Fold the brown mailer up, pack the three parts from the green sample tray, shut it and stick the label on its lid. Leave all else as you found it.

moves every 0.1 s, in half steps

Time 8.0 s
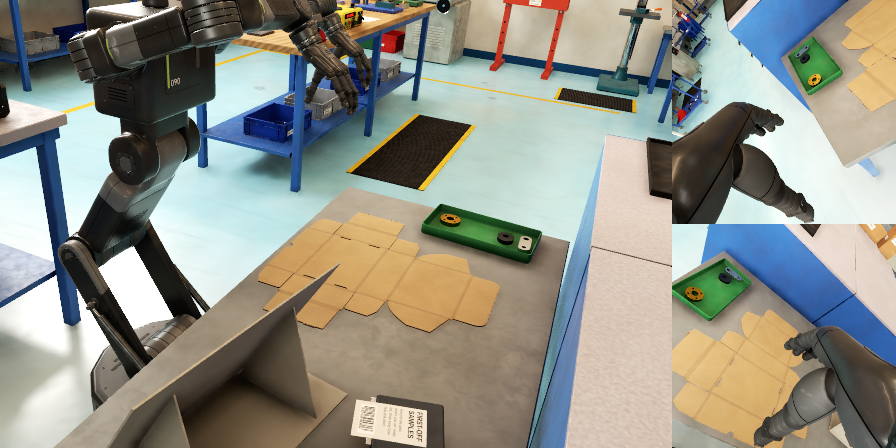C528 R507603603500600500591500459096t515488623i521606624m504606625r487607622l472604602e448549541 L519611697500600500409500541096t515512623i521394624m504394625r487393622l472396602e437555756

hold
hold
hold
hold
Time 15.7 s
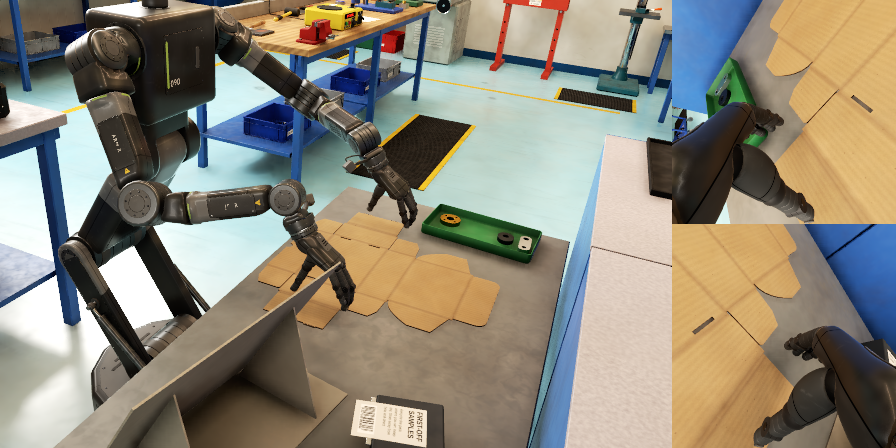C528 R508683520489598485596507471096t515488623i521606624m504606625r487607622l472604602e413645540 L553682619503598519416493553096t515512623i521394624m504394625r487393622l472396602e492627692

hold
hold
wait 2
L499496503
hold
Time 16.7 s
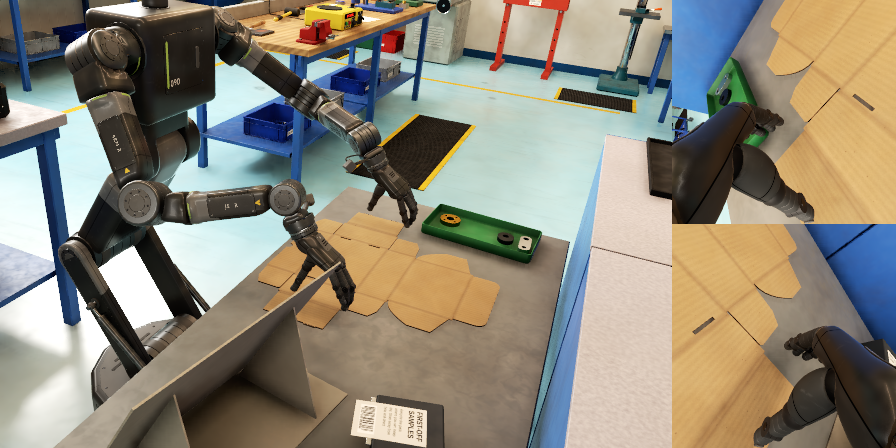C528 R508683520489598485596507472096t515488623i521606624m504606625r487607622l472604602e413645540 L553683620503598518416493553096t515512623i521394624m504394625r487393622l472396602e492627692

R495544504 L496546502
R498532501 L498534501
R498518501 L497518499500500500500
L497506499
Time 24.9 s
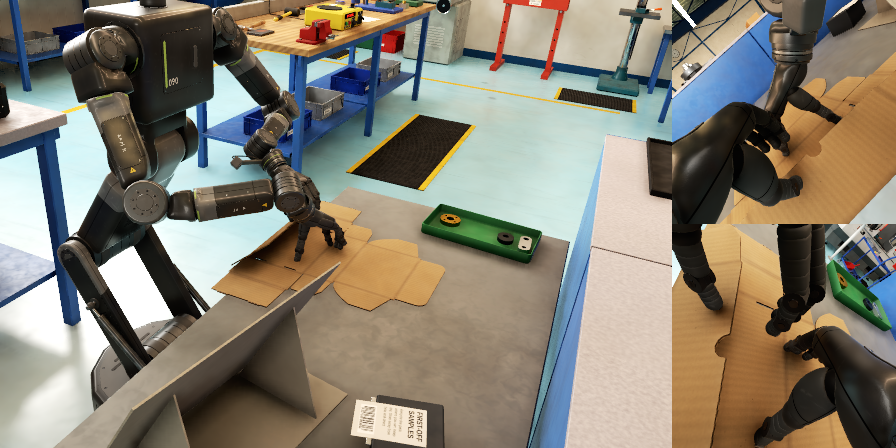C528 R504691581503600501573497568096t514488623i521603625m504609624r487607622l472604602e412649546 L491677599529591470435542564045t514482624i521422626m504422625r488422622l472420609e471642708

Ri500504499m503489503 L453470528i500498500m500498500r500498500l500498500
Ri500505498 L429474541t498505500i500496500m500496500r500496500l500496500e471502537
Ri500506498m501489503 L425488547500502500500t500504500i500499500m500499500r500499500l500499500e468500541
Ri500503499 L450496536509512505500t500510500i500495500m500495500r500495500l501498500e497484532
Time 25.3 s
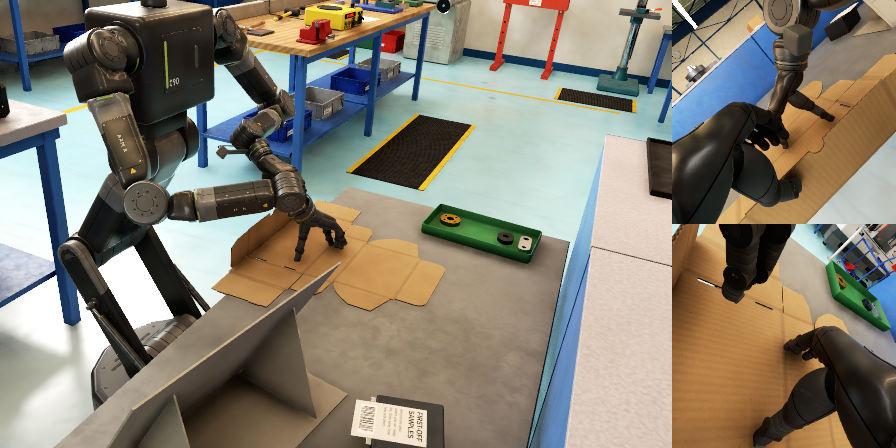C528 R504691581504600501573496568096t515487623i521604625m505608625r487607622l472604602e412649546 L480673606530591470435542564051t512485624i521419626m504419625r488418622l472416609e467642714

R490528498500498504500 L480494518517522512500t502504500i500499500m500499500r500499500
L501492506522528514500t503508500i500494500m500494500r500494500l500494500
Ri500499500m502488502 L502492504523530516500t503502500i500498500m500498500r500498500l500497500
L500492504524532515500t502507500i500493500m500493500r500493500l500497500
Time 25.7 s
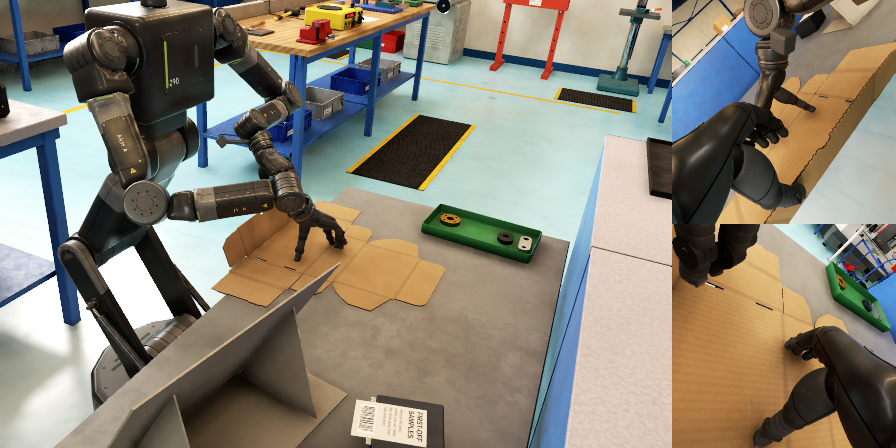C528 R504691581504600502573496568096t515487623i521606624m505607625r487607622l472604602e412649546 L477672609518596478444528578063t514492624i521414626m504414625r487414622l472411609e474635716

Rt501510503m501488502 L500490504524532515500t501502500i500498500m500498500r500498500l500499500
L497492503523530516500t500507500i500493500m500493500r500493500l500493498
L498494505520530515500t500503500i500498500m500498500r500498500l500495498
Rt501511503 L497494508513532509500t500507500i500493500m500493500r500493500l500493497
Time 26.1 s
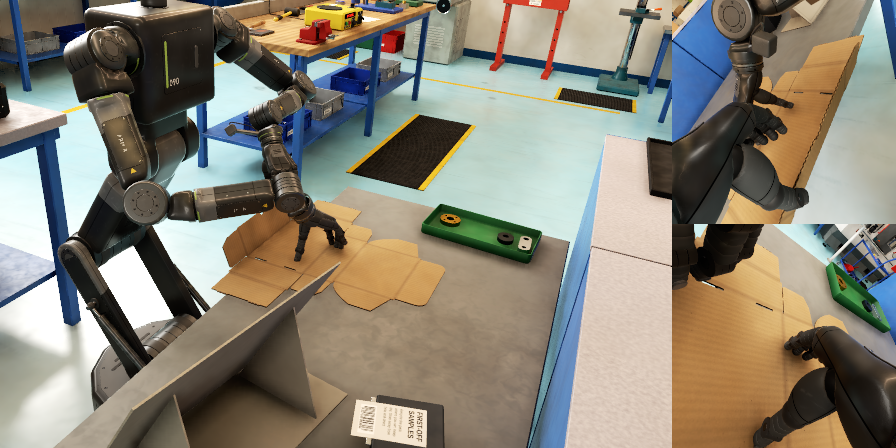C528 R504691581504600502573496568096t515486622i521605624m504607625r487607622l472604602e412649546 L475671611504599490461511591074t515498625i521408626m504409625r487408622l473408608e484626715

L499494512504534505500t500503500i500497500m500497500r500497500l500497499
Rm501488502 L498496514496536502500t500506500i500494500m500494500r500494500l499495498
Rt501512503 L498496516494536501500t500503500i500497500m500497500r500497500
L498496516494536501500t500505500i500495500m500495500r500495500l500496498
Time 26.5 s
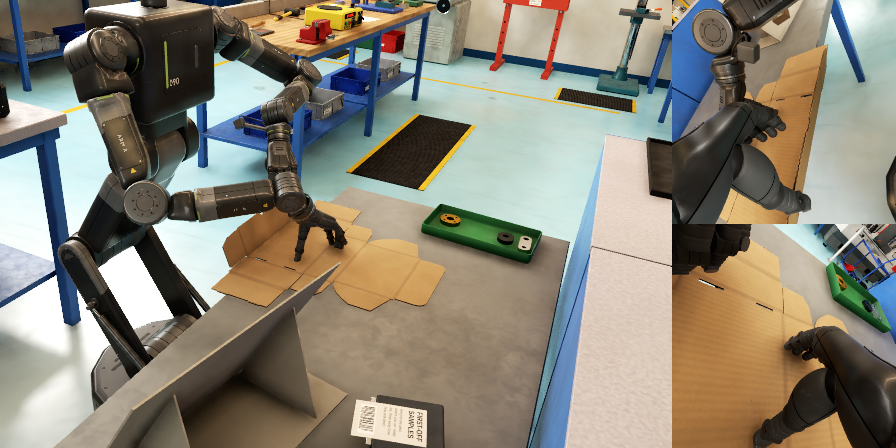C528 R504691581504600501573496568096t515486622i521605624m504607625r487607622l472604602e412649546 L474670614501599490484510598086t515504625i521403626m504403625r487402622l472403606e487618719

Rt501513503 L496496515496534502500
L497496517496536502500t500504500i500496500m500495500r500496500l500496498e515452518
Rm501487501 L495496518494536501500r500497500e515450513
Rt501514504m501487502 L496496520494536501500t500503499i500497499m500496500r500496500l499496498
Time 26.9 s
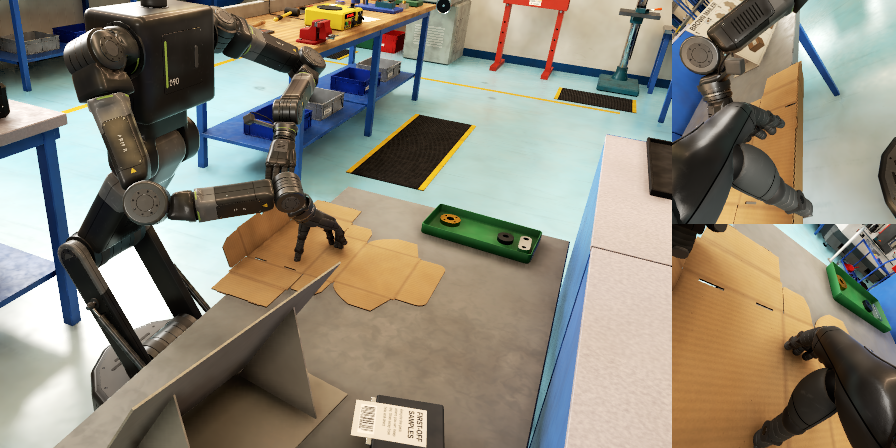C528 R504691581504600501573496568096t515486622i521605624m504607625r487607622l472604602e412649546 L473669618498599487508513599095t515508624i521398626m504398625r487398622l472399604e489609723

L494496520496534502500t500503499i500497499m500496500r500496500l500497498
L496494520496534502500t500504499i500495499m500496500r500496499l500497498
Rt501515504m501487502 L494496520494534501500
L499508518483524506500
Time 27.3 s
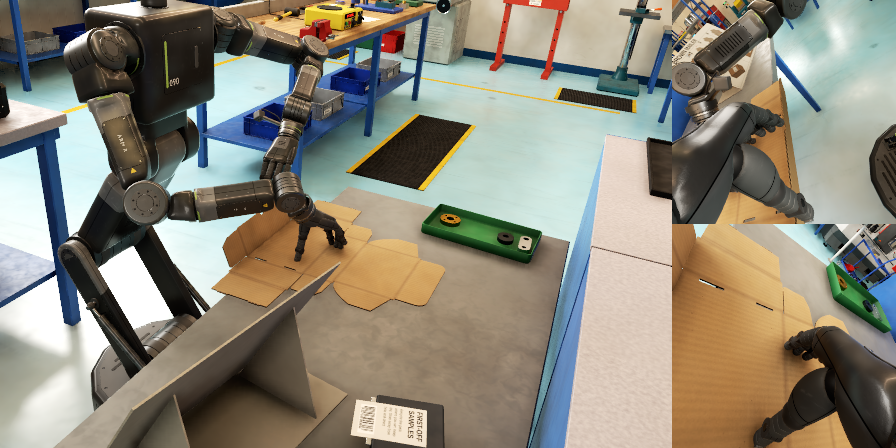C528 R504691581504600501573496568096t515487623i521605624m504607625r487607622l472604602e412649546 L472668622494599484530517594096t515512623i521395624m504394625r487394621l473399604e491602725

L505522515474510510500
L511532515468500512500
L511534515468498512500e444554536
Rt502515504m501486502 L511534515466498513500
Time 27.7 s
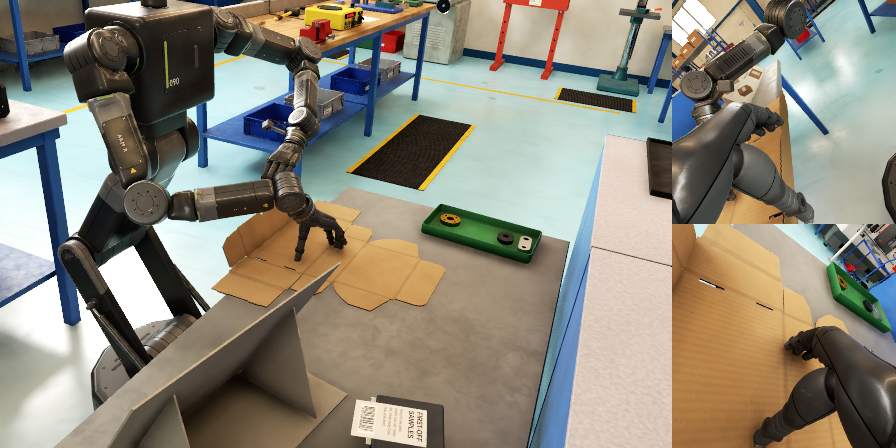C528 R504691581504600501573496568096t515487623i521605624m504607625r487607622l472604602e412649546 L473673625487593466532537587096t515512623i521394624m504394625r487393621l473399604e484606731

L509534516466500513500
L511536515466500511500
L511532515467498510500
L509522509479498507500
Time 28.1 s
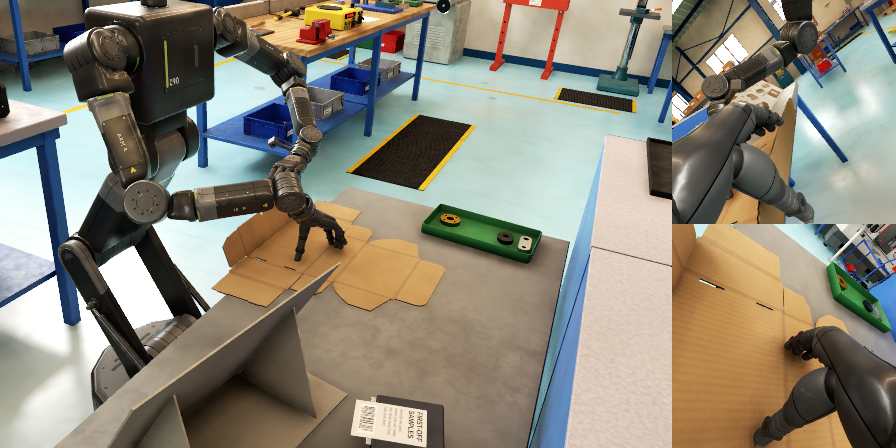C528 R504691581504600501573496568096t515487623i521605624m504607625r487607622l472604602e412649546 L475680628479581446527558577096t515512623i521394624m504394625r487393621l473399604e472618734

hold
L502500495498500501500
hold
L501500497500500500500
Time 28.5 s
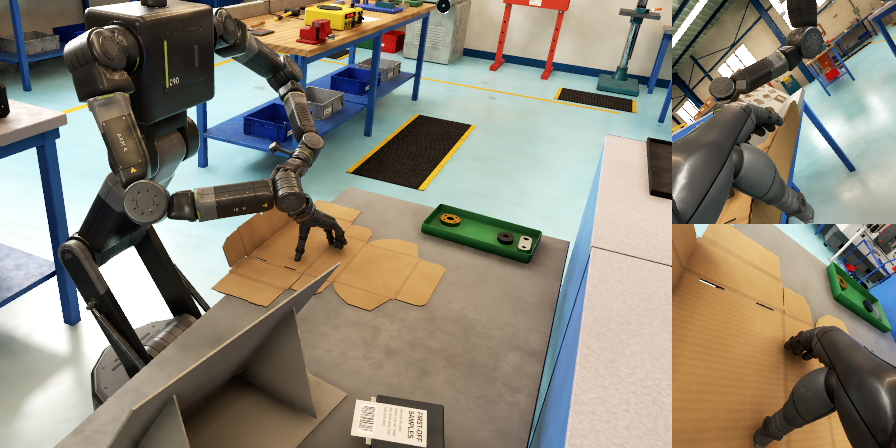C528 R504691581504600501573496568096t515487623i521605624m504607625r487607622l472604602e412649546 L475681628479579442526562574096t515512623i521394624m504394625r487393621l473399604e471620734

Rt502516503
Rt502515503m501485502 L520500500e501506497
Rm501485503 L555498501500504500500e505514487
R491528495 L575494495e510520478
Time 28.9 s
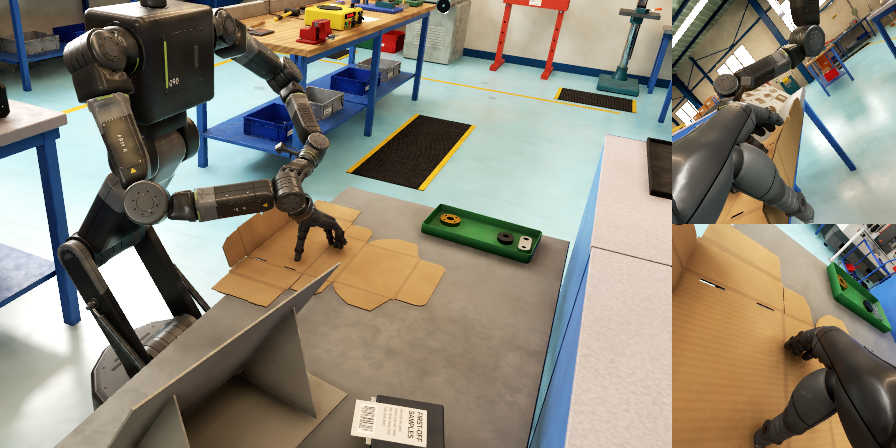C528 R504691581504600501573497569096t515487623i521605624m504607625r487607622l472604602e412649546 L481681628478579442527562574096t515512623i521394624m504394625r487393621l473399604e471622734

Rt502515504 L574486484500500500500e510520474
L560482467
Rt502516504m501486502 L550476447502500499500
L536474429502506499500
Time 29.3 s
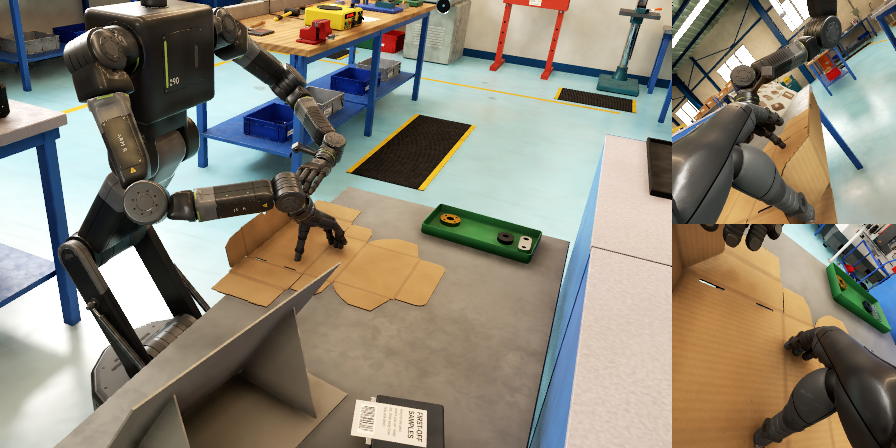C528 R504691581504600501573496569096t515487623i521605624m504606626r487607622l472604602e412649546 L492677621478579442527562574096t516513623i521394624m504394625r487393621l473399604e474625727

L517476416502514499500
Rt502516504 L490486415500522500500
L463496418500528500500e536518424
Rm501486502 L442508434500534500500t498498501
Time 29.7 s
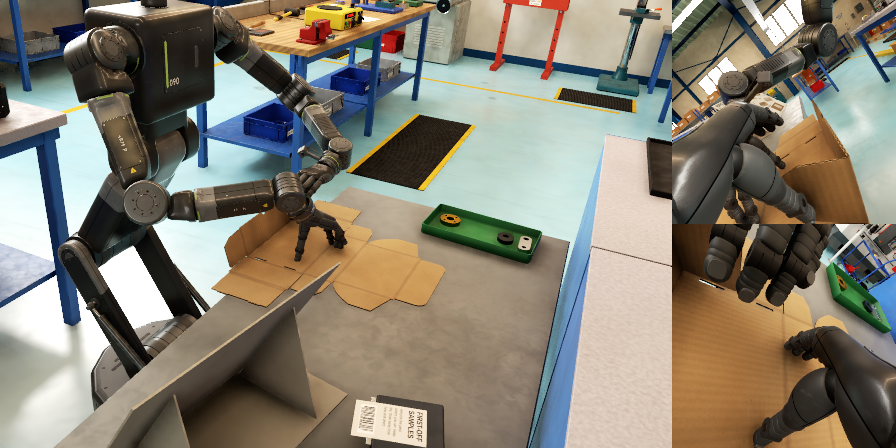C528 R504691581504600502573496569096t515487623i521605624m504606626r487607622l472604602e412649546 L488675606469579447539562569096t516514622i521394624m504394625r487393621l473399604e482629713

L431516454500536500500
L434520475500534500500
L443518491500532500500t499498501
L461514500500524500500t500498501
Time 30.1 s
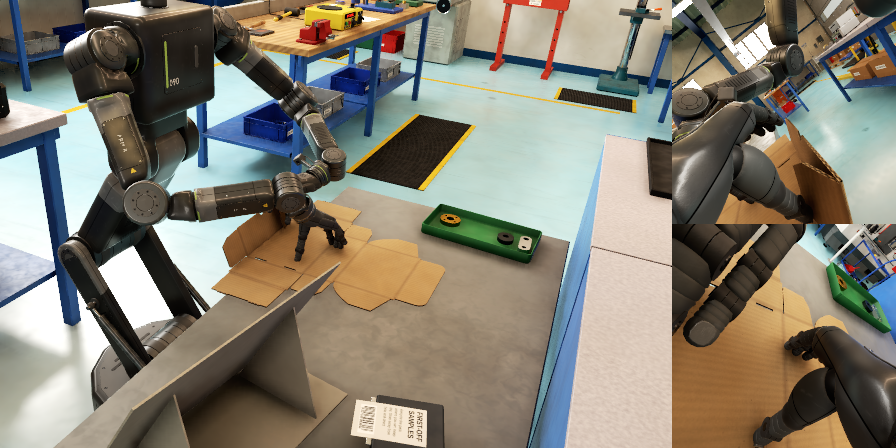C528 R504691581504600502573496569096t515488623i521605624m504606626r487607622l472604602e412649546 L476678602458579455553561558096t514513623i521394624m504394625r487393621l473399604e484632703

L480508500500514500500
Rt501516504 Lt501498501
L499500498
L518492501501490502500t502499500
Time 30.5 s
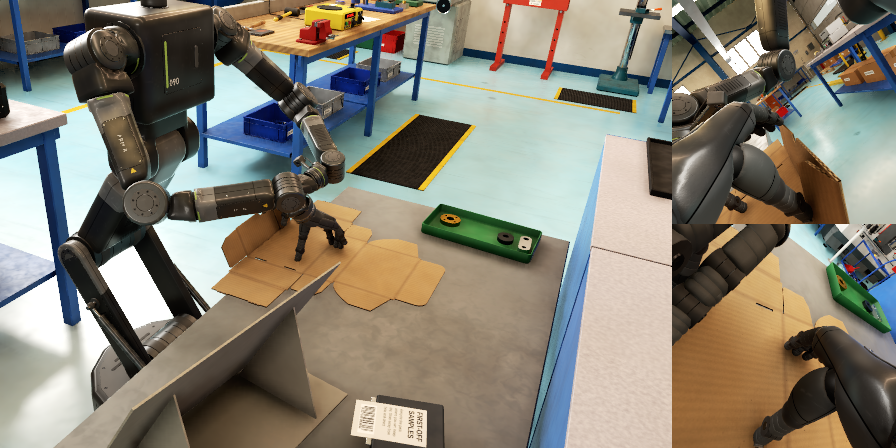C528 R504691581504600502573496569096t515488623i521605624m504606626r487607622l472604602e412649546 L474679602457579457556561556096t514512623i521394624m504394625r487393621l473398604e484633701

Rm500486501 L552480503501476502500
L578470517500464500500e499476547
Rm500487501 L584468541500460500500e493470567
R491516495 L568476564500462500500t501501500e482468581
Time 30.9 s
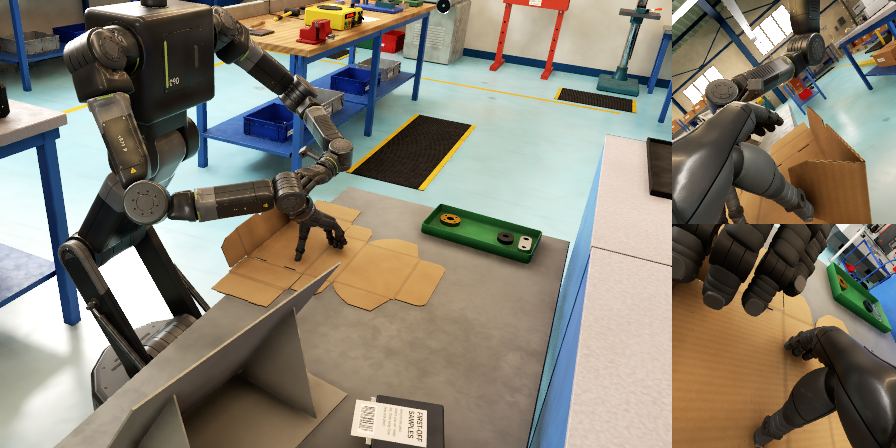C528 R504691581504600502573496569096t515488623i521605624m504605625r487607622l472604602e412649546 L488674607468579448541561568096t515511623i521394624m504394625r487393621l473398604e484629709

R491492495 L543486575500470500500t500501500e472472583
R470480501499506503500 L513486573505480498500t500493502i500510502m500506500r500507500l500505503e474464580
R432480511502520499500t501509502m500495501 L488476560516492491500t500492501i500510501m500511500r500512500
R397486520502530499500t500494498m500508499 L484476562525498487500i500508501m500511500r500506500l500505502
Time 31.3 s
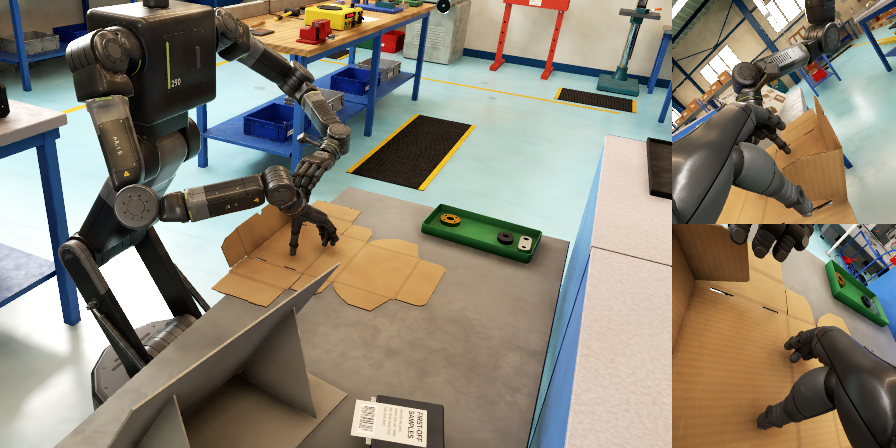C528 R496688582502600501578497563082t516503627i521605624m504594627r487607622l472604602e407651544 L491670621476583450535555576088t515506624i521404625m504401625r487402621l473404606e480622725

R381488523502534499500t499487497m500512499 L501488574525500487500t500497500i500504500m500505500r500506500
R405498519502526499500t499486497 L522508589522500490500m500503500
R449518510m500506499 L534524594520500491500t500502500m500501500l499498499
R487532501500504500500 L539534592520500491500t500497501i500504501m500503500e491464528
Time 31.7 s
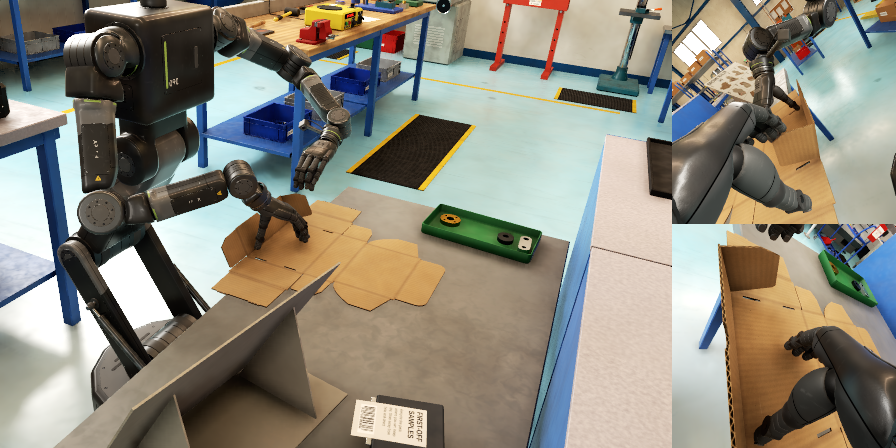C528 R481689585504600502586496551096t515489623i521605624m504606625r487607622l472604602e388655546 L495673639483591463538541583084t515504625i521406625m504405625r487405621l473408608e478612734

R502536499 L542542584523500492500t500500499i501500500m500501500
R500528500 L541554571525500491500t500498499i500499500
R497524497 L533570553526502490500m500499500
L525564531522502490500t499501500i499500500
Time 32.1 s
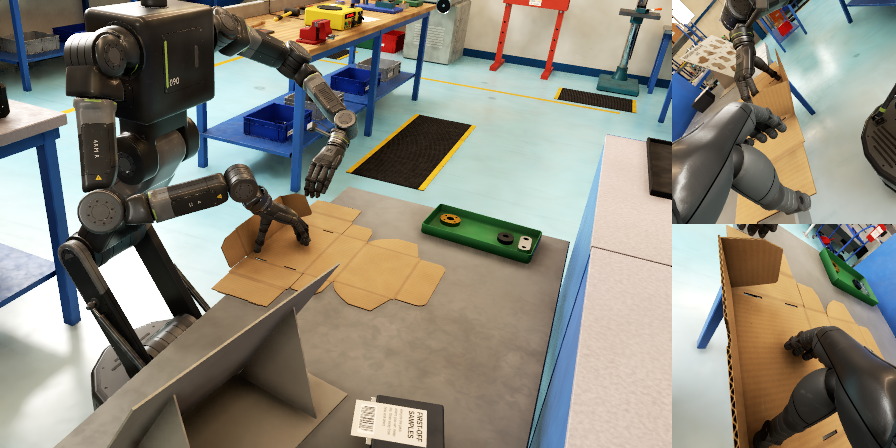C528 R481691586505600501586495550096t515485622i521605624m504605625r487607622l472604602e387656547 L503685653489597478540525588081t515502624i521406626m504406625r487405621l473408608e477609736

Rt500504501m500502501 L514536511513500494500t500499500i500500499
hold
Rt500505502 Li500499500
Rt500506502
Rm499503501
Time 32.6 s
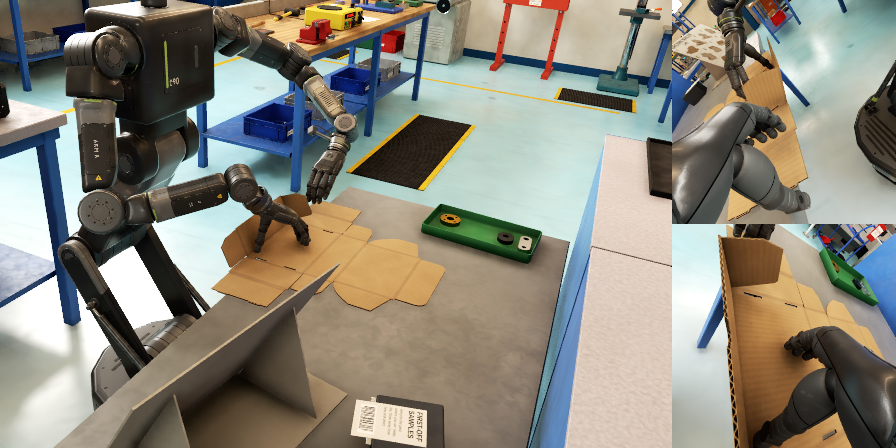C528 R481691586504600501586496550096t515485622i521605624m504605625r487607622l472604602e387656546 L504687654491598481540521589080t515501624i521405626m504406625r487405621l473408608e478610735

Rt500507502
L502500495
hold
Rt500508502
hold
Rm500503500
Rt501509502
Rm500504500
Rt501510503 L501502497
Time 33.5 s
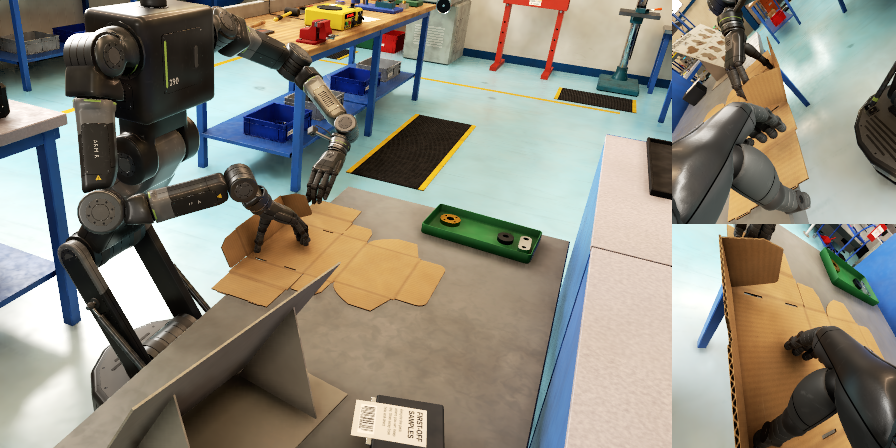C528 R481691585504600501586496550096t515486622i521605624m504606625r487607622l472604602e387656546 L504687654491598481540521589080t515501624i521405626m504406625r487405621l473408608e478611735

Rt500509502m499503500 L499518498
Rt500508502 L497530493
Rt500507501 L491526480
Rt500506501 L488508468504500498500
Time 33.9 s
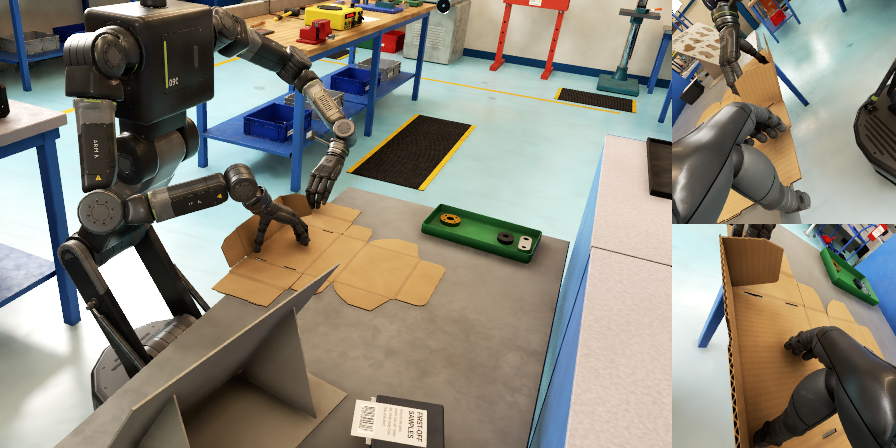C528 R481691585504600501586496550096t515486622i521605624m504607625r487607622l472604602e387656546 L503692653491598481540521589080t515501624i521405626m504406625r487405621l473408608e478613733

L488492468513502494500
L494482476522502490500
L495476480526500488500
L495472480526498488500t499496501e523474492
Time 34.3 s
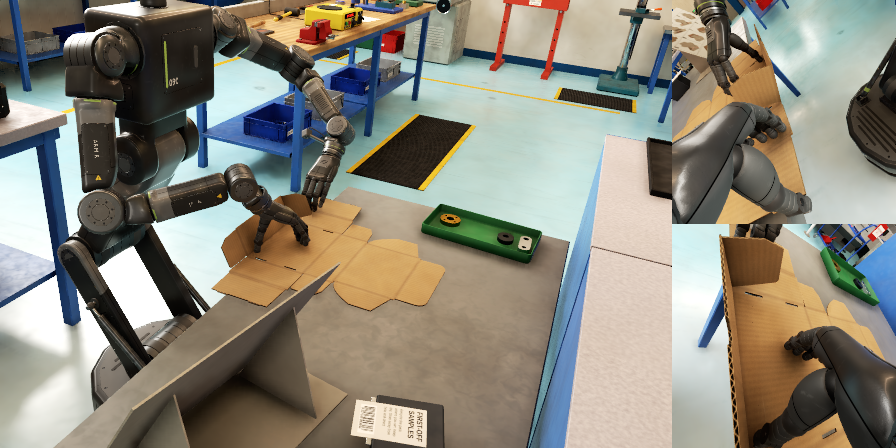C528 R481691585504600501586496550096t515486622i521605624m504607625r487607622l472604602e387656546 L501689649496600493542508590084t516505624i521405626m504406625r487405621l473408608e481611732

L492466477516500493500e519476494
Rm499502500 L490458474504500498500t499492501
L489454470487500506500t499490501
Rm499502501 L487454466474500511500t499488502
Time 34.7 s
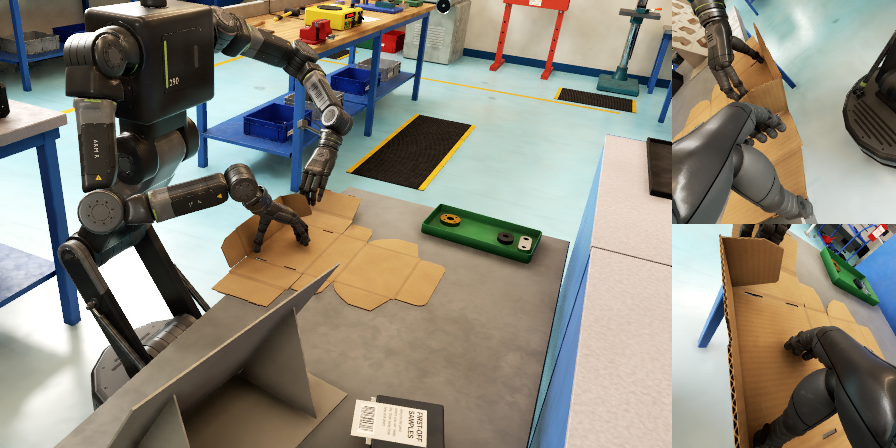C528 R481691586504600501586496550096t515486622i521605624m504607625r487607622l472604602e387656546 L499682645499600497541503591087t515508623i521405626m504406625r487405621l473408608e483607732

L485464461466502517500t499486502
L486476458463502519500t499486501
L492494458461500520500t500487501
L499498459462498517500
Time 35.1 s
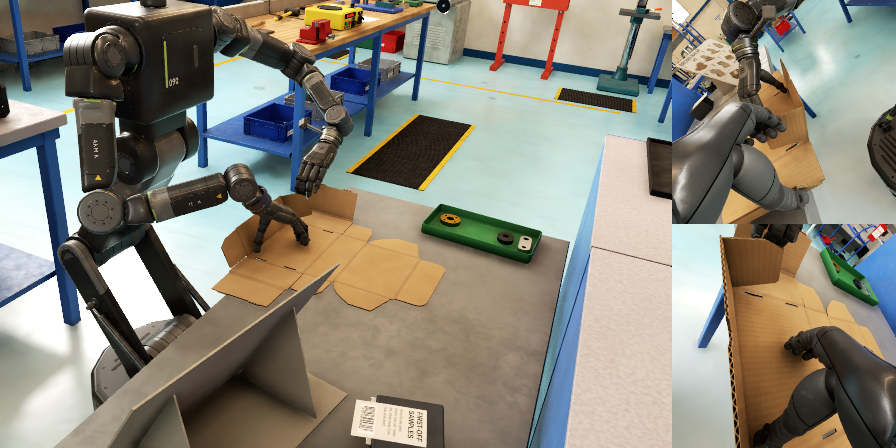C528 R481691585504600501586496551096t515486622i521605624m504607625r487607622l472604602e387656546 L496676637488596475540528587076t514497624i521405626m504406625r487405621l473408608e481611732

L501472458462500517500t500496501
L497438455464500516500
Rm500502500 L488420444474500512500t499496500e504502494
L477422434485500507500t498496500e515494489
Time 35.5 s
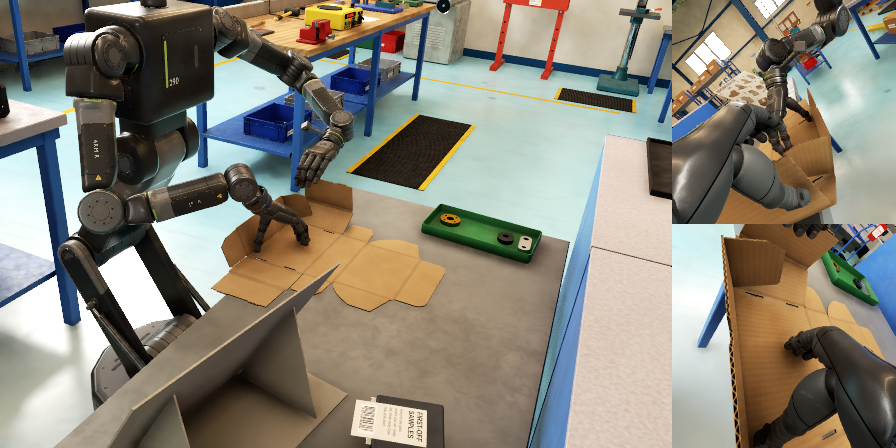C528 R481691585504600501586496550096t515486622i521605624m503607626r487607622l472604602e387656546 L495667629479586454536550579077t517497625i521406626m504406625r487405621l473408608e480615730

Rt500507502 L467436418t498498500e524498476
L467456423t498500500i500502500m500501500r500501500l499498499e524504470
L488480468t499501500
L512500517i500502500m500503500r500503500l499499500
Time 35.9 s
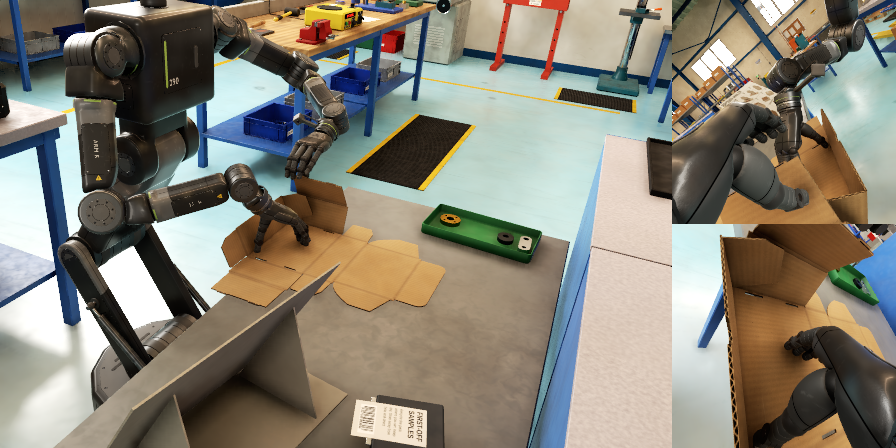C528 R481691585504600501586496550096t516486622i521605624m504606625r487607622l472604602e387655546 L489657616478585452536553577076t515498625i521407626m504406625r487406621l473409608e484614726

Rt499506501 L527512549t500497500m500501500
L528516553t500493500i500502500m500501500r500505500l500501500
Rt499506501 L530520552
L530524548t501493500i500503500m500502500r500504500l500503501
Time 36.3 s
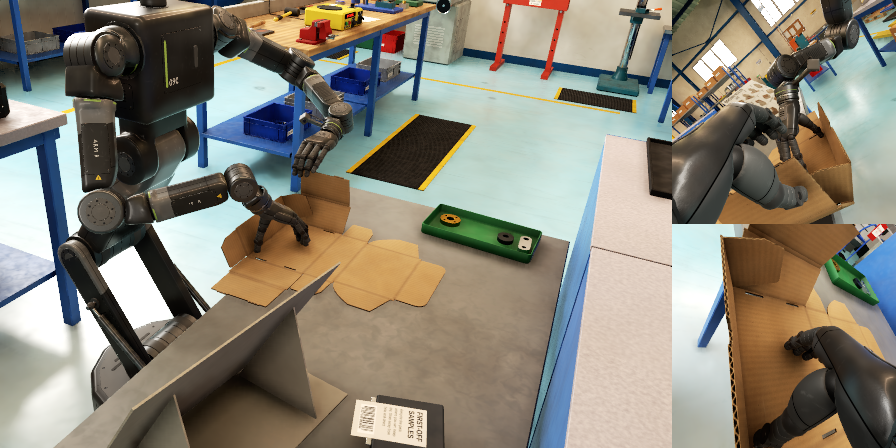C528 R481691585504600501586496550096t515487622i521605624m503607625r487607622l472604602e387655546 L494660626478585452536553577070t515493625i521409626m504408625r487410621l473410609e480613731

Rt499507502m501501501 L531526545t500495500i500504500m500503500r500504500l500503501
L536518541t500495500i500504500m500504500
L555484525502500499500t500494500i500505500m500505500r500504500l500504500
L577452505504498498500t500492499i500505500m500505499r500504500l500504500e528480485
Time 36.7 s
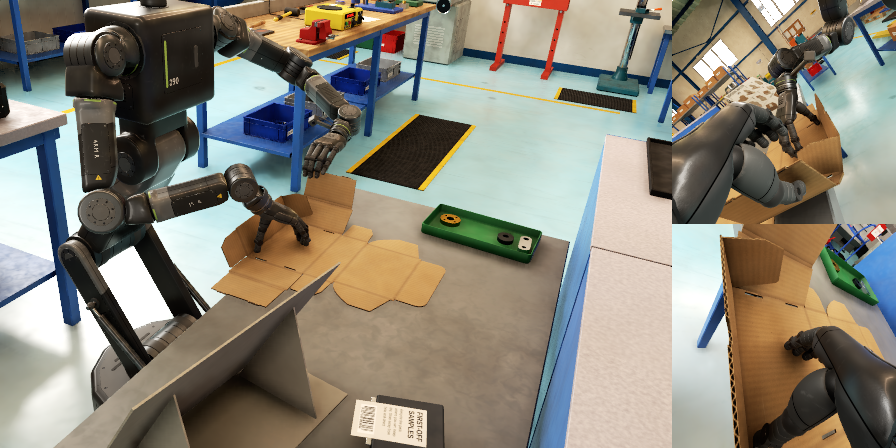C528 R481691585504600501586496550096t515486622i521605624m504606625r487607622l472604602e387655547 L501663635478585452536553577060t515487625i521413626m504412625r488415621l473413610e479613732

Rt499507501 L594444484t500491499i500506500m500505500r500504500l500504500e541486464
L600464473t500501500i500502500m500502500l500501500e549500443
L602492463502498499500t500502500i500505500m500505500r500505500l500504500
Rt498506501 L597520458i500505500m500505500
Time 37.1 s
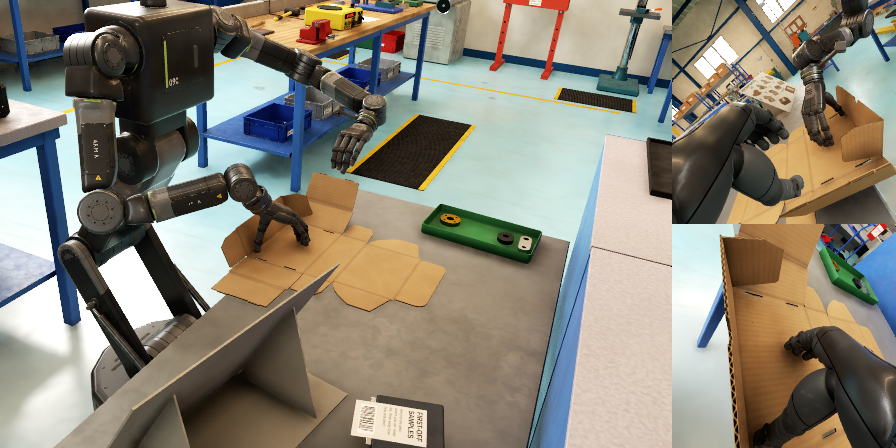C528 R481691585504600501587496550096t516487622i521605624m504607625r487607622l472604602e387656546 L520655631479586453535552578051t515483624i521418626m504416625r488419621l473417609e488612722

L583550456m500505500
L568574456500498500500t500496500m500501500
Rm501500500 L546594462t501484498i500507499m500503500
L527604468499496498500t499500500i501500500m500502500
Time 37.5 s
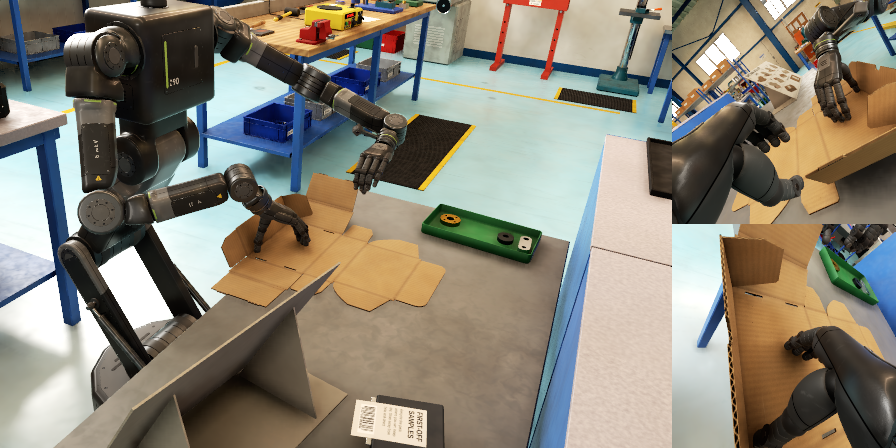C528 R481691585504600501587496550096t515486622i521605624m504607625r487607622l472604602e387656546 L534667623479585452534552578042t515480624i521424625m504421625r488422621l473420609e494619703

L510610474499496498500t500504500e500538421
L500602480500496500500t499509501i500496500e496532427
Rt497506501m500500501 L497564488500498500500
hold
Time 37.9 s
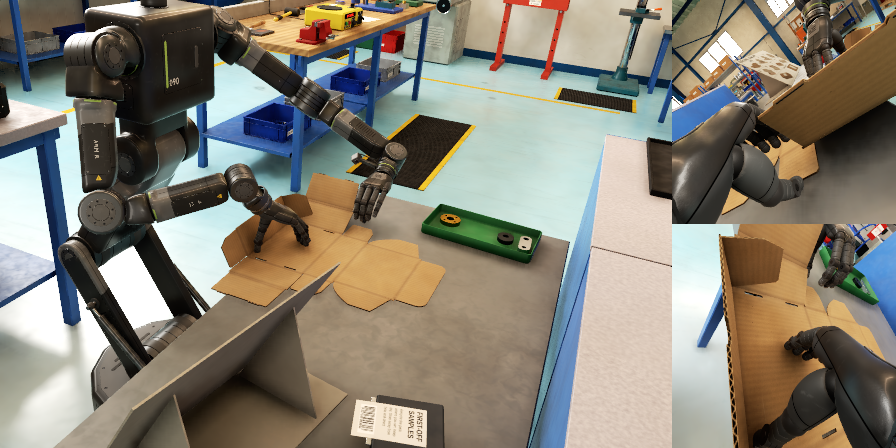C528 R481691585504600501587496550096t516486622i521605624m504607625r487607622l472604602e387656547 L534686619480585451532553578045t515483624i521423625m504423625r488422621l473420609e493626689

hold
hold
hold
hold
Rm500499501 L502502499
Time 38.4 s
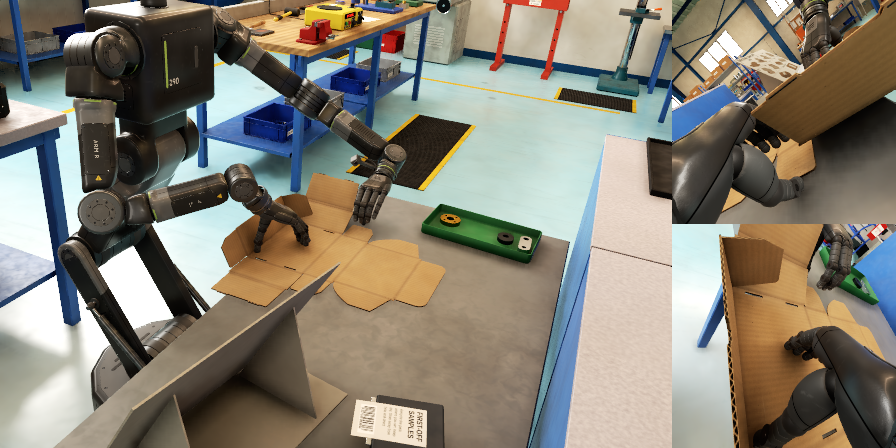C528 R481691585504600501587496550096t515486622i521605624m504607625r487607622l472604602e387656547 L534686619480585451533553578046t515484624i521422625m504423625r488422621l473420609e493626689

L503502501
hold
hold
hold
R495524498498498495500 L503500497
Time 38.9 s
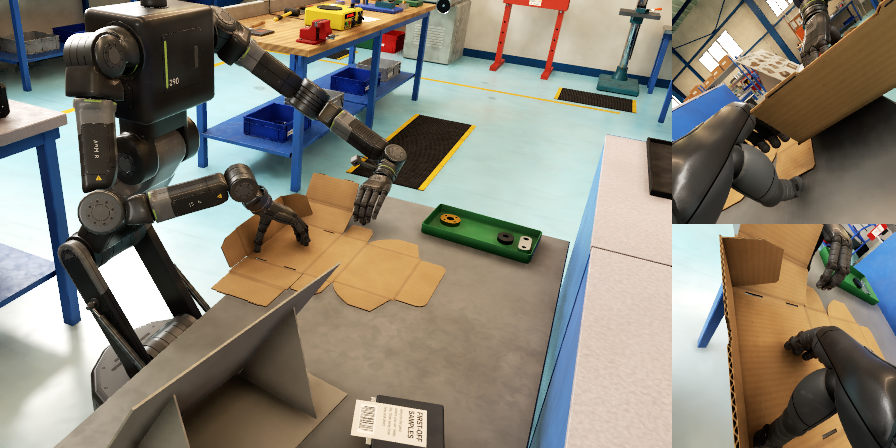C528 R481691585504600501587496550096t515486622i521605624m504607625r487607622l472604602e387656547 L534687620480585451533553578046t515483624i521422625m504423625r488422621l473420609e493626689

R495522498494498487500t497506501 L505500496
R496522500492500482500 L504500494499500498500
R496522500493500484500 L502500490
R497522497495500489500 L495500474499502498500
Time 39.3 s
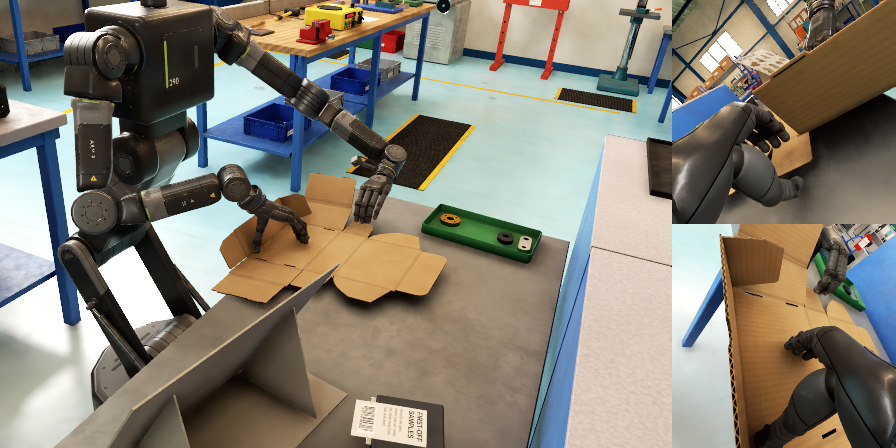C528 R481691586514599496586490550096t515486622i521605624m504607625r487607622l472604602e383656548 L535687619481585451533553578046t515483624i521422625m504423625r488422621l473420609e493626688

R498522496m500499501 L490498458499504498500
L492482462500506500500
L497464479502508504500
R502522495502498505500m501498502 L495450480505506502500
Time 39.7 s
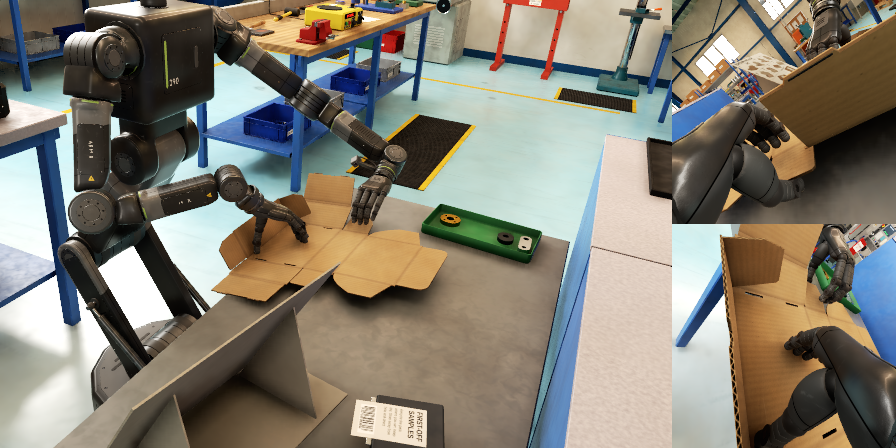C528 R481691586516599495586488550096t514486622i521605624m504607625r487607622l472604602e381657548 L533683613479585452536553577047t515485624i521422625m504423625r488422621l473420609e494625686

R502522495504498509500 L490448467508502499500t500502500i500498500m500497500r500497500l500497500
R502522495506498513500 L478456446515500493500t500502500e512476527
R502524495507498515500 L471470430522500490500t500502500i500497500m500497500
R502524495507498515500 L462490416527500488500t500503500i500496500m500496500r500496500l500497500
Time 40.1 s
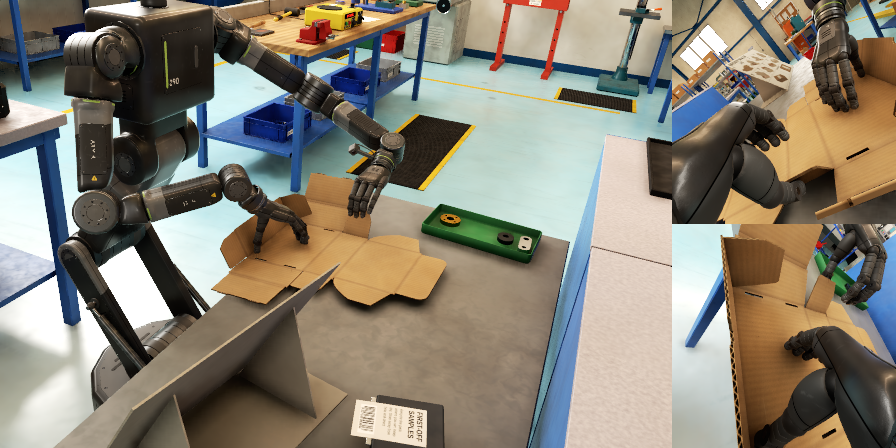C528 R481691586510600498586493550096t514486622i521605624m504607626r487607622l472604602e385656547 L529675604482590460538544581053t515488624i521421625m504420625r488419621l472417609e496621690

R500524496508498512500t499506501 L460510411527500488500t500502500m500497500r500497500
R498524496506498508500 L460530411526500488500t501505500i500495500m500495500r500495500l501498500
Rm501498500 L465542417524500489500t501503500i500497500m500497500r500497500l500497500
L470550434522500490500t501506499i500495500m500495500r500495500l500495499e501498434
